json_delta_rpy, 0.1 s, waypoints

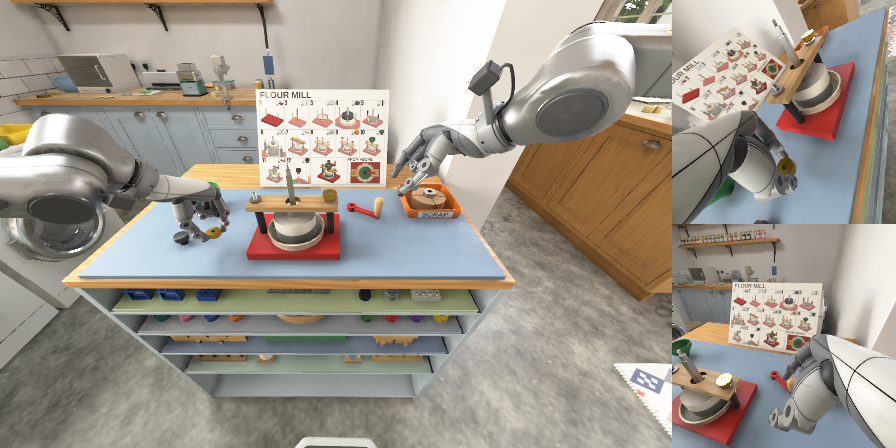R 519 -112 183, 0 58 -82, 100 -1 0, 28, tips 14 20 134, 17 81 135, 6 47 80, -11 44 71. L 501 275 64, 0 0 -100, -79 62 0, 12, tips 16 -32 134, 17 -71 136, 7 -49 68, -11 -47 60. Camera 140 2 384, 77 1 -63, 2 -100 0

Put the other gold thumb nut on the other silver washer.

{"right": {"position": {"x": 0.5, "y": -0.6, "z": 0.1}, "thumb": {"thumb_x": 0.2, "thumb_y": 0.5, "thumb_z": 0.0}, "index": {"index_x": -0.1, "index_y": -0.2, "index_z": 0.0}, "middle": {"middle_x": -0.1, "middle_y": 0.2, "middle_z": -0.7}, "ring": {"ring_x": 0.0, "ring_y": 0.2, "ring_z": -0.3}}, "left": {"position": {"x": 2.6, "y": -4.8, "z": 55.3}, "rotation": {"roll": -0.1, "pitch": 0.1, "yaw": 8.0}, "grip": 0.00, "thumb": {"thumb_x": 0.7, "thumb_y": -10.6, "thumb_z": -2.3}, "index": {"index_x": 1.3, "index_y": 10.5, "index_z": -2.6}, "middle": {"middle_x": 0.0, "middle_y": 0.2, "middle_z": 0.6}, "ring": {"ring_x": 0.0, "ring_y": -0.1, "ring_z": 0.0}}}
